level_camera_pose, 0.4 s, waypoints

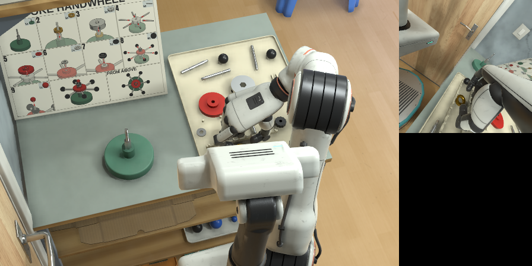R 152 1405 877, -8 100 -2, -95 -9 -29, 26, tips 23 34 155, 24 99 156, 9 62 105, -14 57 94, -30 56 85. Base. Camera 2333, 3 84 54, 100 -3 0
R538851469492600498405491471026t500500500i500500500m500500500r500500500l500500500 B500500500

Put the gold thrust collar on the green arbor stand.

R538857469492600498405491470026r500500499
